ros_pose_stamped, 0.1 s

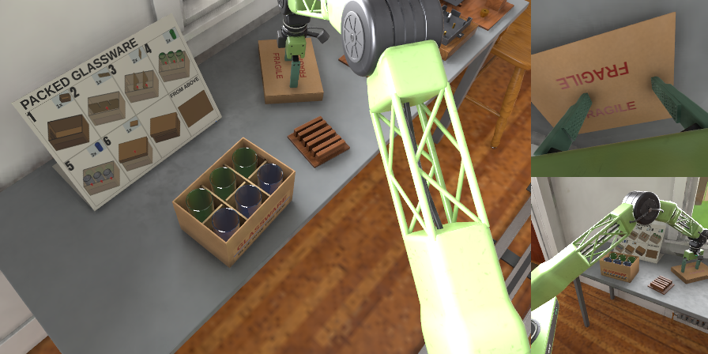R 1050 244 46, 0 1 -100, -100 -7 0, 103. Base. Camera 89 356 907, 56 -2 -83, -3 -100 1
pose: {position: {x: 1.0499, y: 0.2443, z: 0.0463}, orientation: {x: -0.733, y: 0.681, z: 0.002, w: 0.002}}
gripper: {position: 0.1033}
base: {forward: 0.0000, left: 0.0000, turn_left: 0.000}

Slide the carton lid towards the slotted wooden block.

pose: {position: {x: 1.0525, y: 0.2282, z: 0.0413}, orientation: {x: -0.773, y: 0.635, z: 0.001, w: 0.001}}
gripper: {position: 0.1040}
base: {forward: -0.0001, left: 0.0001, turn_left: 0.000}
